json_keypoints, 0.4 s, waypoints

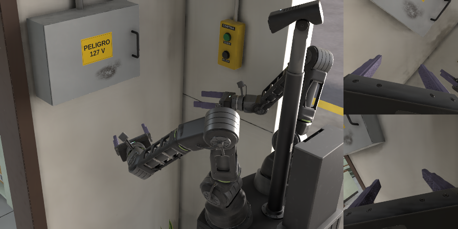R 520 -212 1084, 90 44 -7, 43 -90 -4, 110. L 460 238 1114, 84 -53 -11, -47 -82 33, 99. Camera -681 1180 1974, 62 -63 -47, -70 -71 2
{"right": {"points": [412.6, -264.4, 1092.7, 492.1, -153.6, 1087.0, 548.5, -270.6, 1081.5]}, "left": {"points": [359.1, 301.6, 1127.9, 431.9, 189.4, 1134.0, 487.9, 286.4, 1094.8]}}

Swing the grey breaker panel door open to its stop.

{"right": {"points": [412.6, -264.4, 1092.6, 492.1, -153.6, 1086.9, 548.5, -270.6, 1081.4]}, "left": {"points": [403.6, 192.8, 1253.0, 498.0, 112.9, 1240.9, 523.6, 171.1, 1229.1]}}
